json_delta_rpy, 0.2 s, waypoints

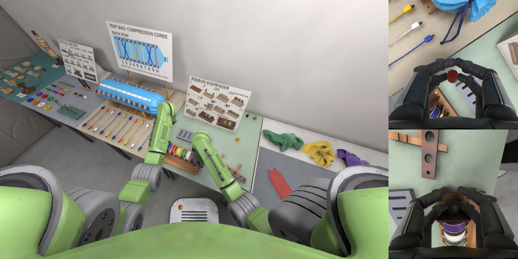R 368 -43 55, -2 -5 -100, -92 40 0, 15, tips 18 -16 146, 18 15 146, -18 17 147, -18 -17 147. L 607 180 109, 35 18 -92, 53 -85 4, 0, tips 18 9 141, 18 -2 139, -18 -17 145, -18 15 144. Base. Head 0 57. Camera 103 0 817, 54 0 -84, 0 -100 0

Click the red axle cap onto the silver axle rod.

{"right": {"position": {"x": -0.1, "y": -0.2, "z": -0.2}, "thumb": {"thumb_x": 0.0, "thumb_y": -0.2, "thumb_z": 0.0}, "index": {"index_x": 0.0, "index_y": 0.3, "index_z": 0.1}, "middle": {"middle_x": 0.0, "middle_y": -36.0, "middle_z": -20.0}, "ring": {"ring_x": 0.0, "ring_y": 36.0, "ring_z": -20.0}}, "left": {"position": {"x": -14.9, "y": 10.8, "z": 1.0}, "rotation": {"roll": -3.2, "pitch": 6.2, "yaw": 5.0}, "thumb": {"thumb_x": 0.0, "thumb_y": -8.8, "thumb_z": -4.8}, "index": {"index_x": 0.0, "index_y": 12.8, "index_z": -7.0}, "middle": {"middle_x": 0.0, "middle_y": 29.9, "middle_z": -15.9}, "ring": {"ring_x": 0.0, "ring_y": -28.3, "ring_z": -15.6}}, "base": {"forward": 0.0, "left": -0.1, "turn_left": 0.0}, "head": {"pan": -0.2, "tilt": 0.0}}
